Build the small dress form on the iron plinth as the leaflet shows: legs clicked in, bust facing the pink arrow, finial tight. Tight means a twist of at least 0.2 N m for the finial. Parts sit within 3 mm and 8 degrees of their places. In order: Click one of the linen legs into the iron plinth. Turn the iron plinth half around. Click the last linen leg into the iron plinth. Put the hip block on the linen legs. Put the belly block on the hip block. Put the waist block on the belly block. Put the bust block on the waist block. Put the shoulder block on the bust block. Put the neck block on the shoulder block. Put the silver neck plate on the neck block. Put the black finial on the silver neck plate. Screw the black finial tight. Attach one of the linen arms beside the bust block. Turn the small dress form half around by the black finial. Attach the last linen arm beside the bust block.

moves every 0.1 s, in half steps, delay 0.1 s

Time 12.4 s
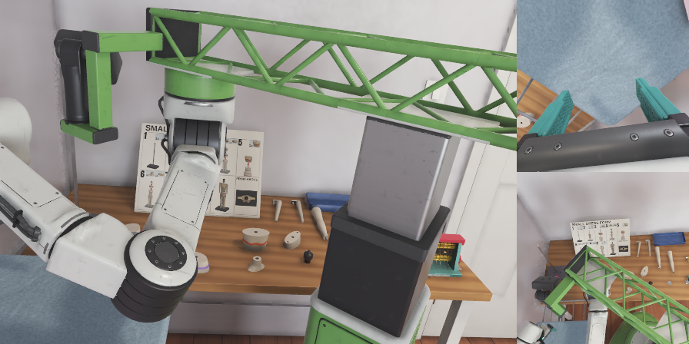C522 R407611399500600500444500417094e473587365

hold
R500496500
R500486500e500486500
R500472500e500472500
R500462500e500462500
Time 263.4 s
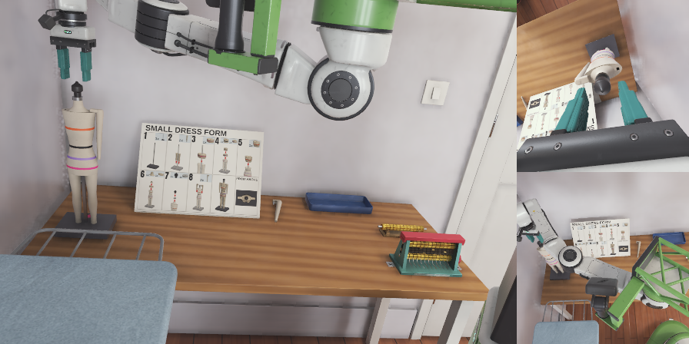C522 R386558520500600500400500507045e453515467

R500544498
R500536498
R502522500
R500512500
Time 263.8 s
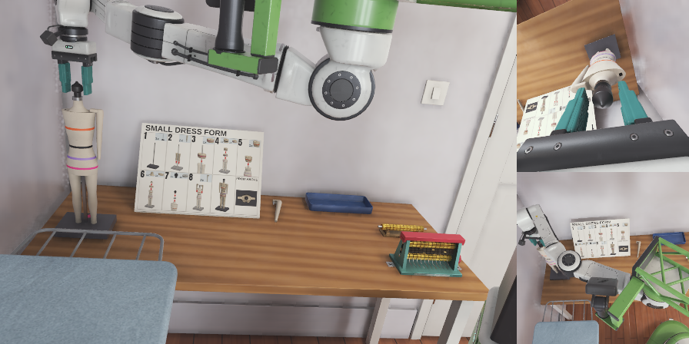C522 R386568520500600500400500507045e451519464

R500504500
hold
hold
R500498500500500500460
R500498500500500500460
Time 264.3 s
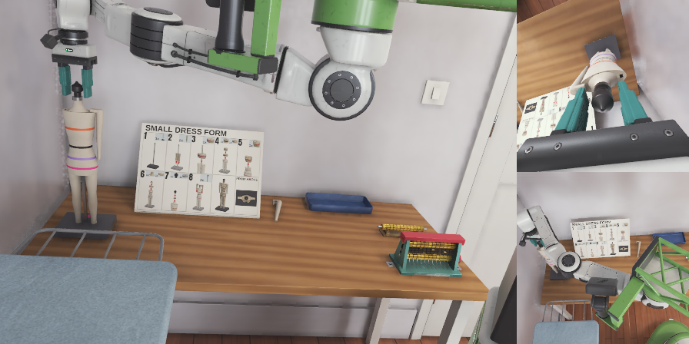C522 R386569520500600500400500507045e451520464

R502498500500500500460
hold
R500498500500500500461
hold
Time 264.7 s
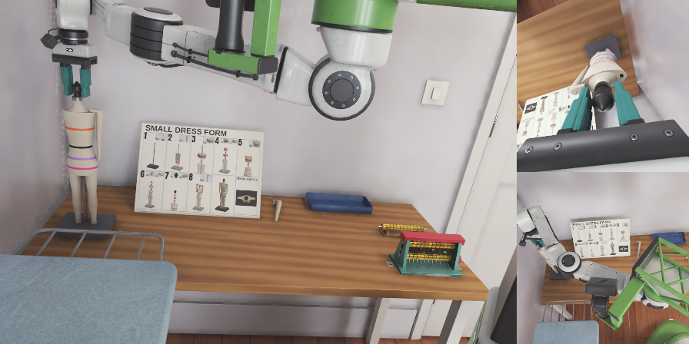C522 R386569520500600500400500507035e451520464

hold
hold
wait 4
R500500500500510500500
R500500500500520500500
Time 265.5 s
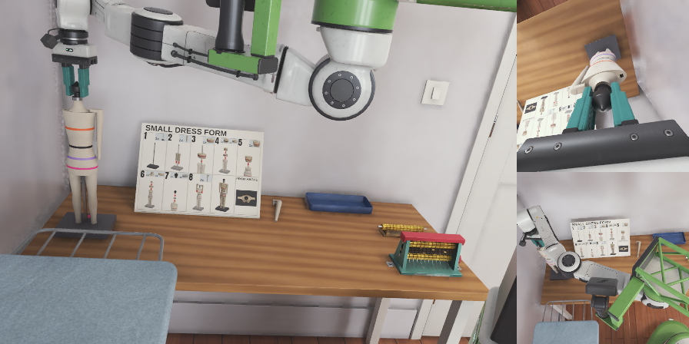C522 R386569520500600500400500507026e451520464

R500500500500524500500
R500500500500526500500
R500500500500526500500
R500500500500524500500
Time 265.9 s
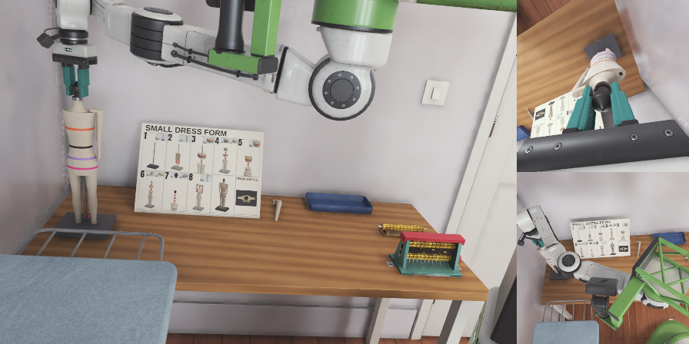C522 R386569520500600500402500522026e451520464

R500500500500516500500
hold
hold
R500496500
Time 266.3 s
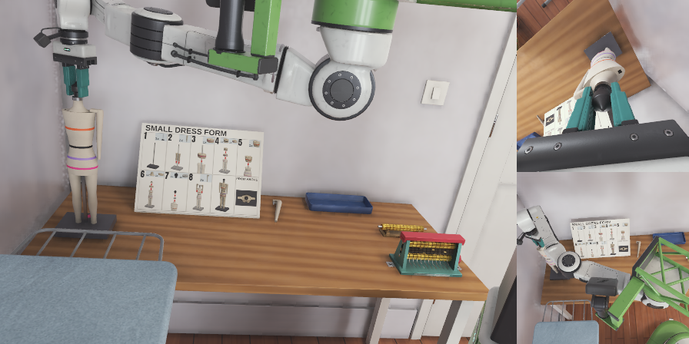C522 R386569520500600500405500532026e451520464

R500492500
R500488500
R500484500
R500480500
R500478500
hold
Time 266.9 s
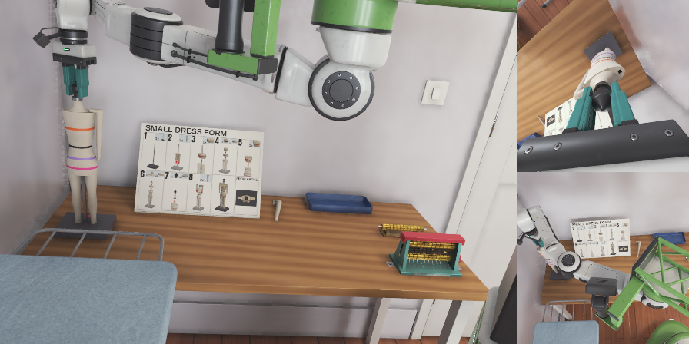C522 R386569520500600499405500533026e451520464

hold
R502474500
R502470500
R502470498502506502500
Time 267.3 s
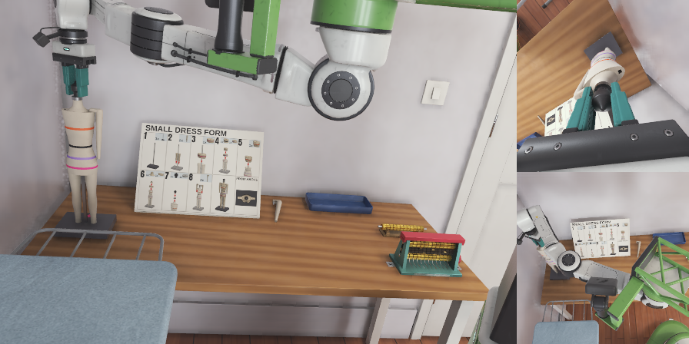C522 R386568520500600499405501533026e451520465

R502476498502512502500
R502464498500518502500
R502464500500526500500
R502470500500536500500
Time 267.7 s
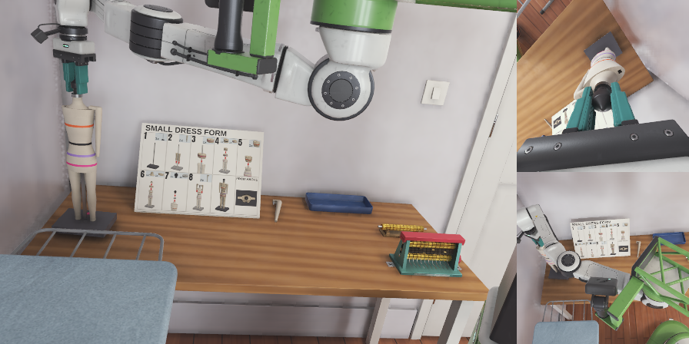C522 R386566520500600500410500543026e451519464

R502482500500542500500
R504482498500544500500
R504480498500546500500
R502480498500546500500
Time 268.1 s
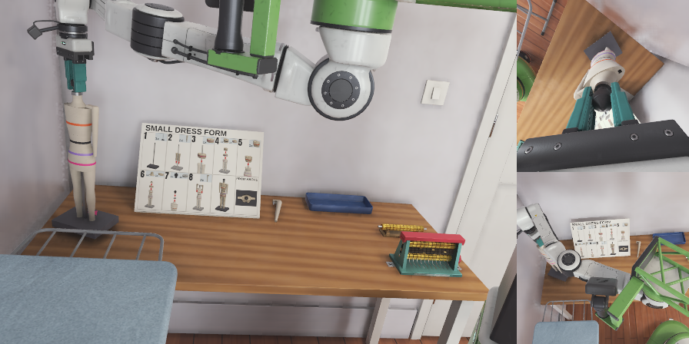C522 R386566520500600500428500569026e451518465

R502480500500544500500
R502480500500544502500
R502480500500544502500
R502480498502544500500
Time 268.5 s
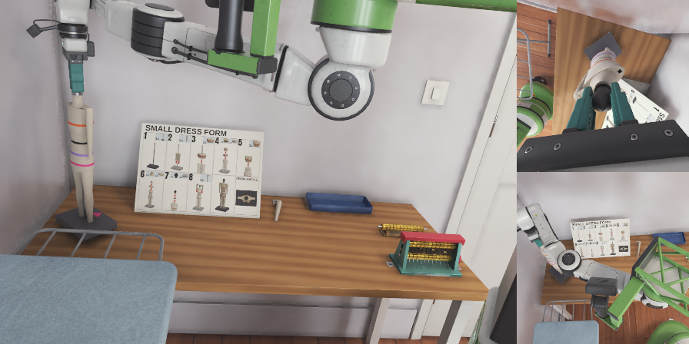C522 R386566520500600499452501588026e451518465

R502480498500546500500
R502480498500546500500
R502480498500546500500
R502480498500544500500
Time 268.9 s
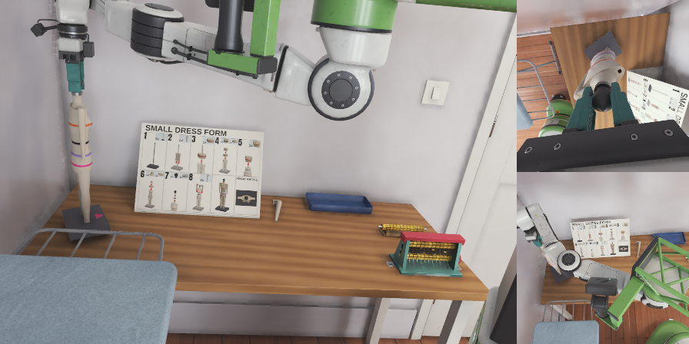C522 R386566520500600500490500599026e451518465

R504480500500544500500
R504480500500546500500
R502480498500546500500
R502480498500544500500
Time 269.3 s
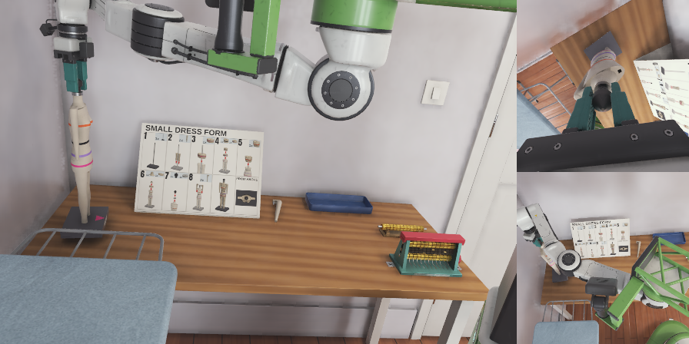C522 R386566520500600500525500597026e451518465

R502480500500546502500
R502478500500546502500
R502478498500544500500
R502480498500544500500
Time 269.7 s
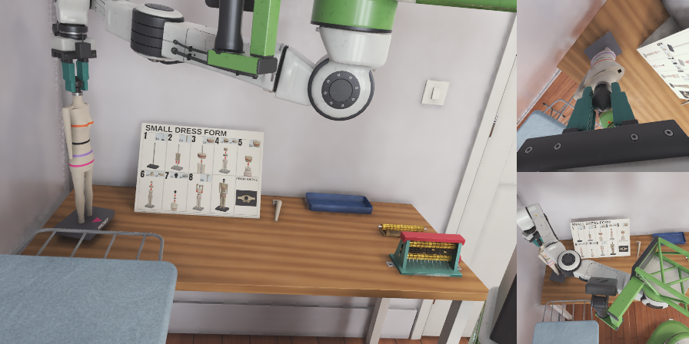C522 R386566520500600500556500583026e451519465

R502480498500546500500
R502480498500546500500
R504478500500546500500
R504480500500546500500
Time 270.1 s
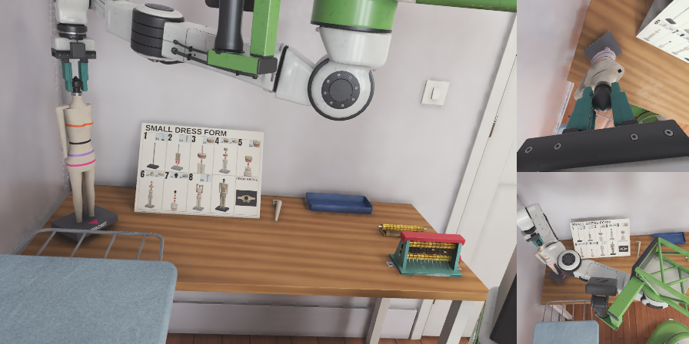C522 R386566520500600500581500558026e451519465

R502480500500544500500
R502480498500544500500
R502478498500546502500
R502478498500546502500
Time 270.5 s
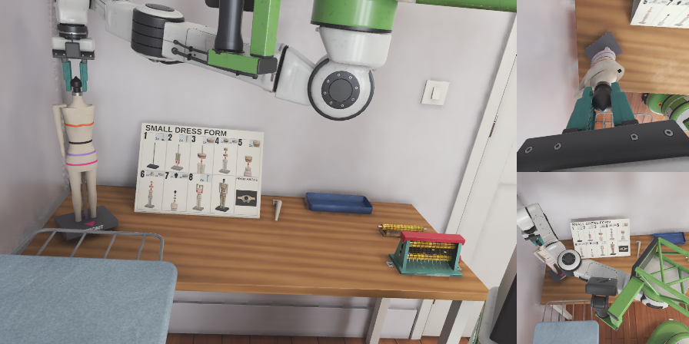C522 R386566520500600500596500527026e451519465

R502480498500544500500
R502480500500544500500
R502480498500544500500
R502478498500540500500
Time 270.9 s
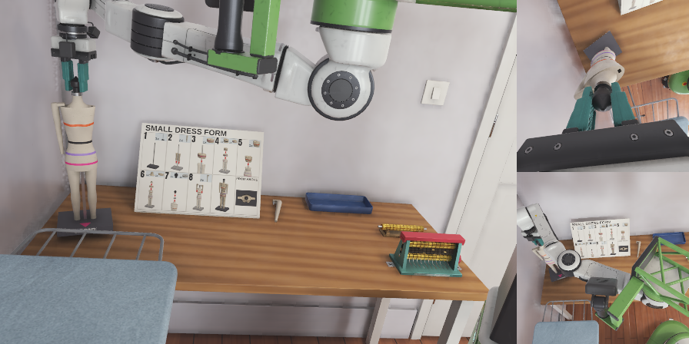C522 R386566520500600500600500492026e451519465

R502478498500532500500
R504480500500520500500
R504480500500512500500
R502484500500506500500
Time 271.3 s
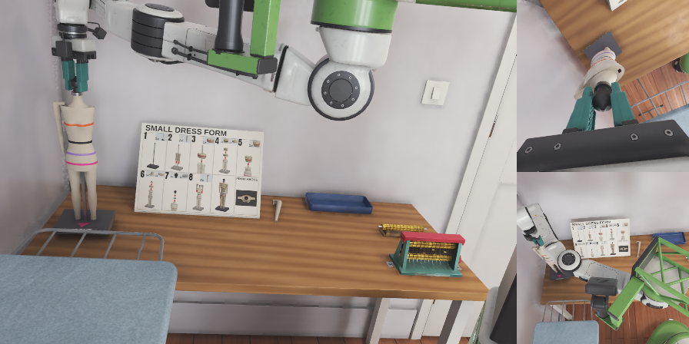C522 R386566520500600500596500472026e451519465

R502486498
R502490498500502502500
R502488498
R502488498
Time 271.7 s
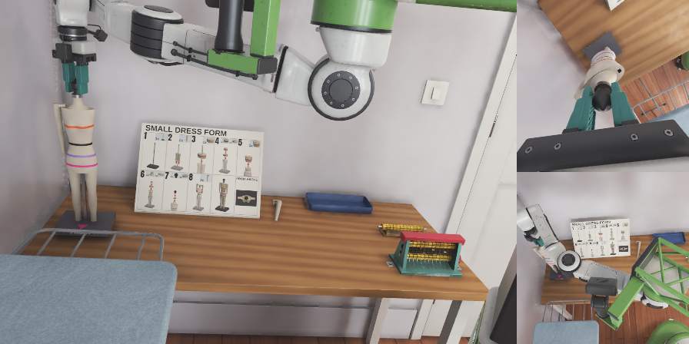C522 R386567520500600500595500469026e451519464

R502488500
R502488498
R504486500
R504486498
